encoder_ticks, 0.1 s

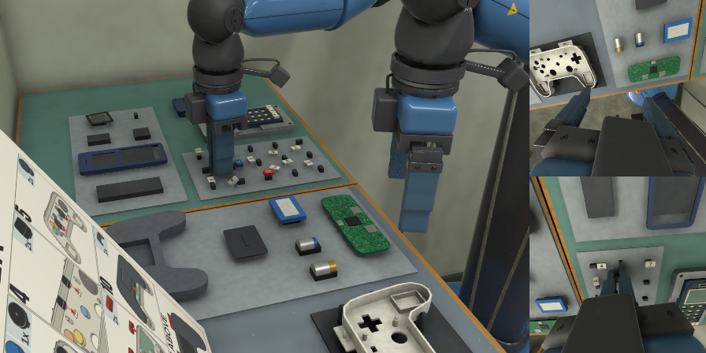R joints -3 13 83 0 -96 18, 516 -197 16, 0 0 -100, -27 -96 0, 9. L joints -14 13 100 0 -113 -31, 494 116 110, 0 0 -100, -71 -71 0, 94. Torso joints 777. Camera 959 420 448, -56 -65 -51, -76 65 1
2019,2196,2993,2046,954,2257,9,1894,2201,3181,2048,760,1690,94,777

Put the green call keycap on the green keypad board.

2019,2196,2999,2046,947,2260,7,1894,2201,3181,2048,760,1690,94,777
